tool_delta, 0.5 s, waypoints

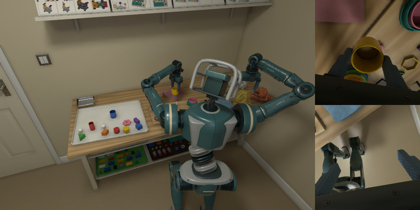R 583 620 1027, 0 100 0, 100 0 0, 110. L 139 755 1270, 0 100 0, 63 0 -77, 57. Base. Camera 909, -1 59 81, 100 1 0

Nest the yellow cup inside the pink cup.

R500500500 L596613513500500500496 B500500500
